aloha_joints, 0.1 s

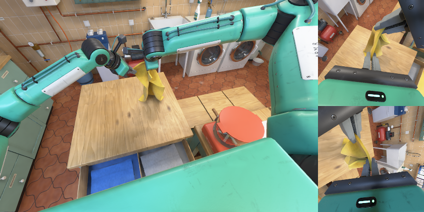R joints 111 34 -109 112 57 -69 -3, 669 -119 1177, 71 0 -71, 71 0 71, 5. L joints 76 25 -70 99 67 -65 -2, 658 -42 1147, 39 -55 -74, -91 -36 -21, 5. Torso joints 731. Base. Camera 129 -22 1515, 59 -17 -78, -28 -96 0
[1.321, 0.437, -1.214, 1.728, 1.173, -1.128, -0.028, 0.04, 1.931, 0.598, -1.910, 1.948, 0.990, -1.201, -0.046, 0.04, 0.731, 0.000, 0.000, 0.000]

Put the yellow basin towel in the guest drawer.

[1.321, 0.437, -1.214, 1.728, 1.173, -1.128, -0.028, 0.00, 1.931, 0.597, -1.910, 1.947, 0.993, -1.201, -0.048, 0.00, 0.731, 0.000, 0.000, 0.000]
